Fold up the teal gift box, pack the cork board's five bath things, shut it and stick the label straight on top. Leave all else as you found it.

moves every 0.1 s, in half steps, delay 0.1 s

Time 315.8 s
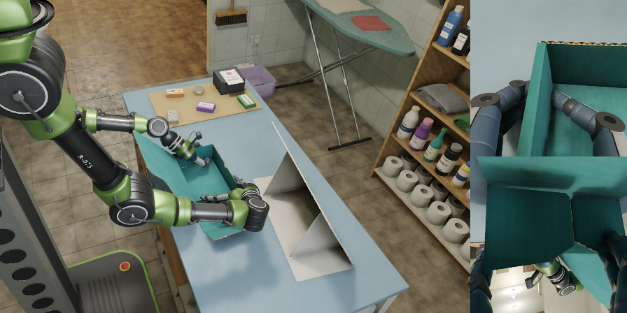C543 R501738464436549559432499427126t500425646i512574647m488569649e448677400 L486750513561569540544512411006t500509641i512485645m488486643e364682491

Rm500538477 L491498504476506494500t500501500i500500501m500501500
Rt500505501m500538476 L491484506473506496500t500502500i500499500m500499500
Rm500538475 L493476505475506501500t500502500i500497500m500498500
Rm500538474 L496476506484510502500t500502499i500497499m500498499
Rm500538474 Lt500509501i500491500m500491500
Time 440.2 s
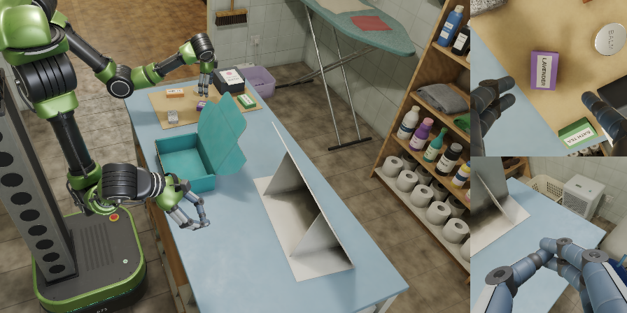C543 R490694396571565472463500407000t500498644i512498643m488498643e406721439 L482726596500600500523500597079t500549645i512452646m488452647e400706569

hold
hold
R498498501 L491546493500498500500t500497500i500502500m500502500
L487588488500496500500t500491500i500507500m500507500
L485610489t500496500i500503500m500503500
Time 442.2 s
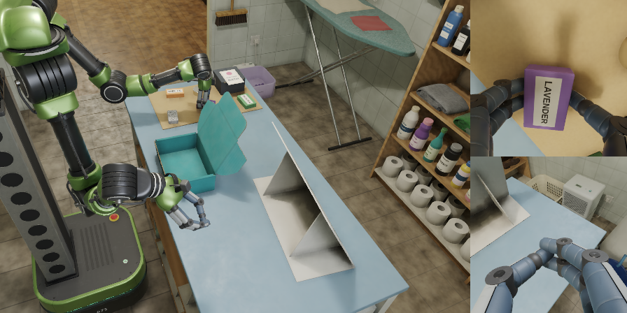C543 R490694396571564472463500407000t500498644i512498643m488498643e406722438 L480744595500600500521500598043t500529644i512468647m488468647e393711567

L481376445500512500500
L465388417500524500500
L448424389500534500500
L433458374500540500500
L426484366501544497500
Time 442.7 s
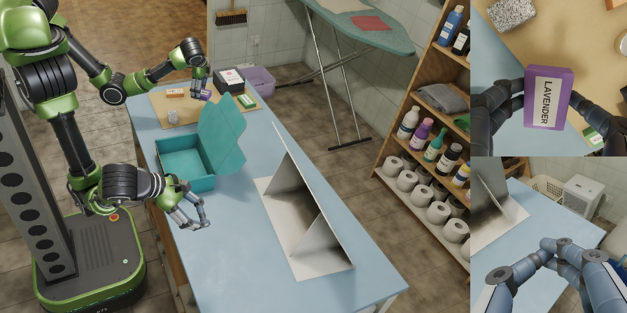C543 R490694396571564472463500407000t500498644i512498643m488498643e406722438 L474723580501600500533500594043t500529644i512468647m488468647e395711563

L425496364501546497500
L423502365500546496500
L425504364500546496500
L429506362500544496500
L439506361499544498500
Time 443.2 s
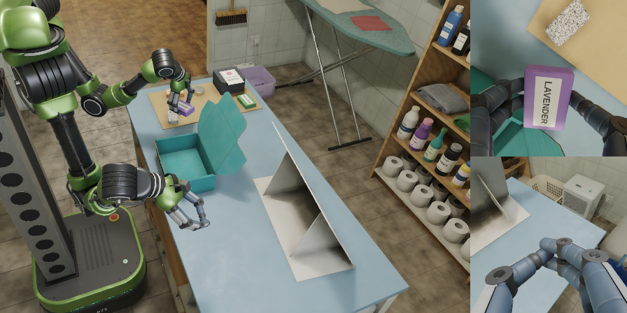C543 R490694396571564472463500407000t500498644i512498643m488498643e406722439 L459722552504600501562497579043t500529644i512468647m488468647e380718554

L462504354499542503500
L490502347498540507500
L522500348499538509500
L542500350499538509500
L559502354498540505500
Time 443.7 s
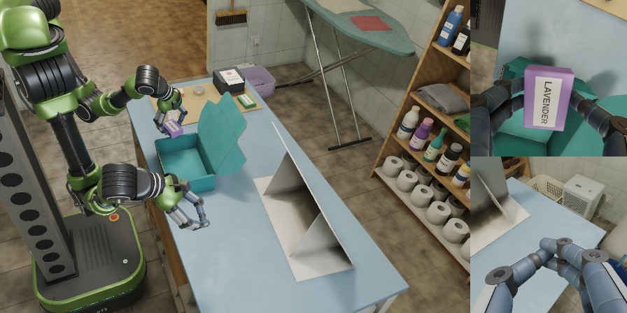C543 R490694396571564472463500407000t500498644i512498643m488498643e406722439 L455723522501600501582499558043t500529644i512468647m488468647e376719545

L564502357499540503500
L564502357497536499500
L556502364497528499500
L539502403497518499500
L520500447
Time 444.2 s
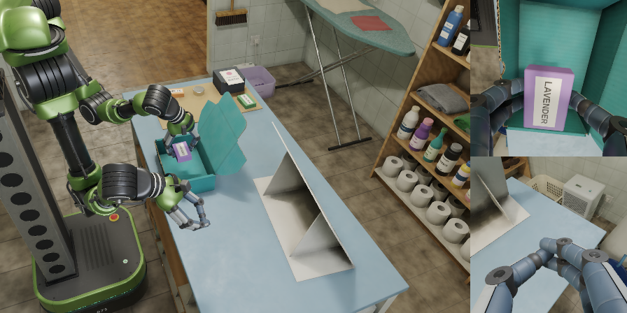C543 R490694396571564472463500407000t500498644i512498643m488498643e406722439 L467724492499600501594501535043t500529644i512468647m488468647e387709531

R496498501
Lt500470488
hold
L498498501499500498500
hold
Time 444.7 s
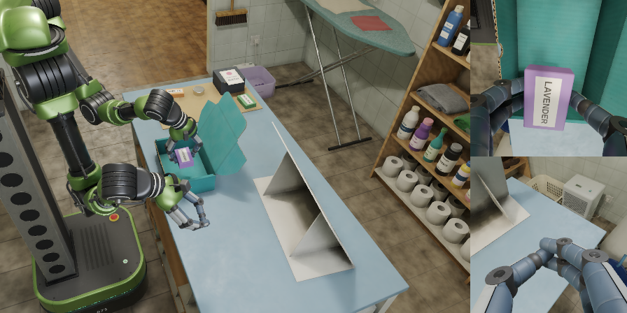C543 R490694396571564472463500407000t500498644i512498643m488498643e406722439 L468724488499600500594501533043t500529644i512468647m488468647e389707528

L498502501
L498532501
L500574500
L500610500
L500624500
